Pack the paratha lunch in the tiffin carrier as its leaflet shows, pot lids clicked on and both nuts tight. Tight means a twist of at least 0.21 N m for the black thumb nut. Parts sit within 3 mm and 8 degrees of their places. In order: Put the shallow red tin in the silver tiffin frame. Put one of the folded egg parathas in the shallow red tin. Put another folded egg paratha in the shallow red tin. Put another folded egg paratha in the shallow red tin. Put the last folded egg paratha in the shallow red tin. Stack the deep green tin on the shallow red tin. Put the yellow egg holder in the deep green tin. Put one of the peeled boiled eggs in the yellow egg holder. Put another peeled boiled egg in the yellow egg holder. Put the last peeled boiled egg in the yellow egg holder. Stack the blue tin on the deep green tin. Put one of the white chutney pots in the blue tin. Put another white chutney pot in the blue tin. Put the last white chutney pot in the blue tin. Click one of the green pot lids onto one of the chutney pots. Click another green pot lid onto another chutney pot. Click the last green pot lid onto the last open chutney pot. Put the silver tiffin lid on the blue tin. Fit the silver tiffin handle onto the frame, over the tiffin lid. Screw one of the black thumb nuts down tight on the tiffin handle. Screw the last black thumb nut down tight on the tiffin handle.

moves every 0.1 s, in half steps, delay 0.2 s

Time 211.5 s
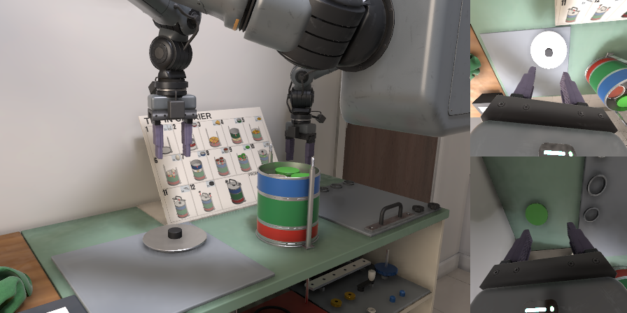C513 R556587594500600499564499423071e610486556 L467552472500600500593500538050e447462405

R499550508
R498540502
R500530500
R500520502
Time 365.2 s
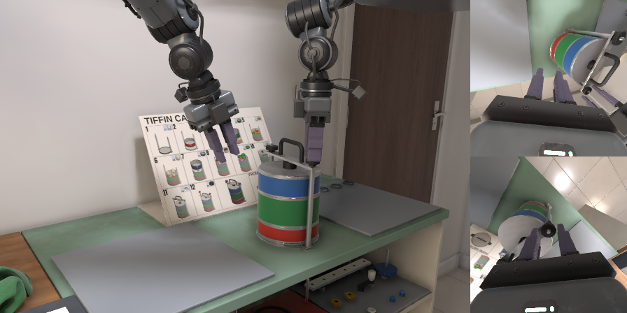C513 R543552467500600499507499400036e566453530 L497551464533593518581462544024e443447397

R500500498500406500500e486476490
R500498498500404500500e489474492
R500500500500404500500e489472492
R502500502500404500500e488470490
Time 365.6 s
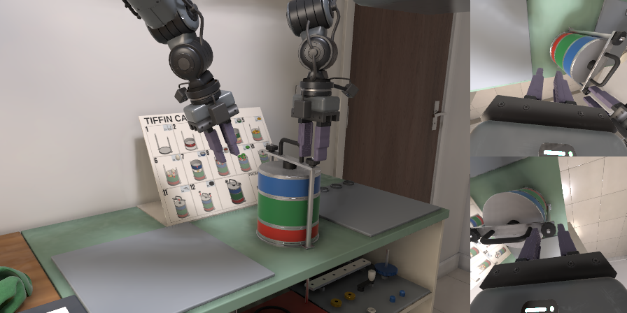C513 R543552467500600499569500427036e563447528 L497551464533593518581462544024e443448397

R502500502500404500500
R498500500500404500500
R500500500500404500500e495492497 Le500498500
R500500500500404500500e500496500
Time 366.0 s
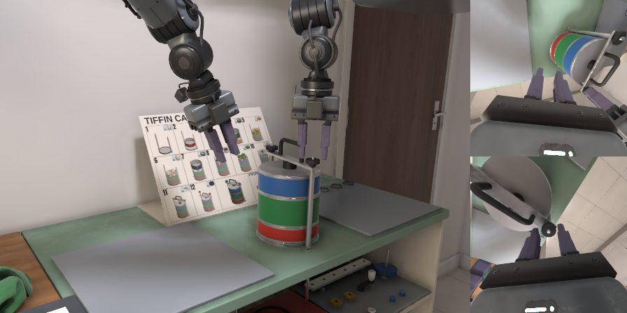C513 R543552467500600500600500493036e560441526 L497551464533593518581462544024e443448396

R500500500500404500500e500498500
R498500500500404500500e502506500
R500500500500402500500
R500500500500402500500e502504502
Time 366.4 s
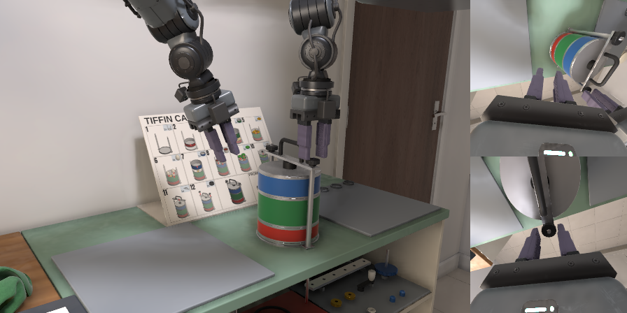C513 R543552467501600500578499562036e560441526 L497551464533593518581462544024e443447397

R498500500500404500500e500500502
R502500500500404500500e500496500
R500498500500404502500e502500502 Le501498504
R500502500500404500500e500500500
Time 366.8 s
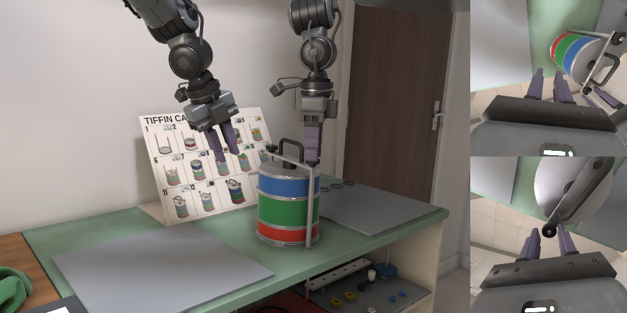C513 R543552467501600501515499599036e560441526 L497551464533593518581462544024e443447397

R500500500500404500500e502504502 Le500502498
R498498500500404500500e500496500
R502500500500404500500e498496498 Le500500498
R502500500500402500500e502500502
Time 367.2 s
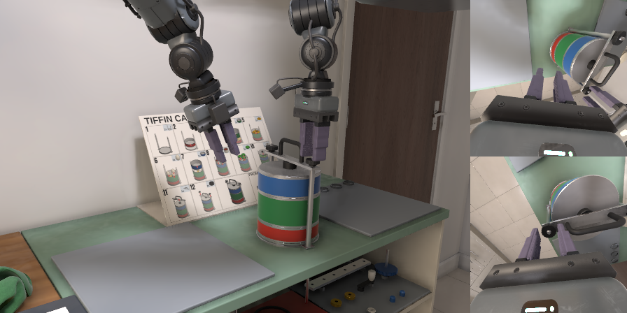C513 R543552467500600501444499583036e560441526 L497551464533593518581462544024e443447397

R502500500500402500500e500496500
R500500500500404500500e500506502 Le500500500
R500500500500404500500e500500498 Le500502500
R500500500500404500500e500504502 Le500498500
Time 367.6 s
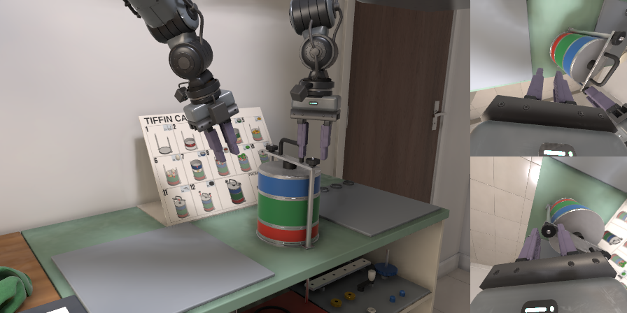C513 R543552467499600501403499523036e560441526 L497551464533593518581462544024e443447397

R498500500500408500500e502504502
R500502500500418500500e495492497
R500504500500434500500e491486491
R500508500502452500500e491494491
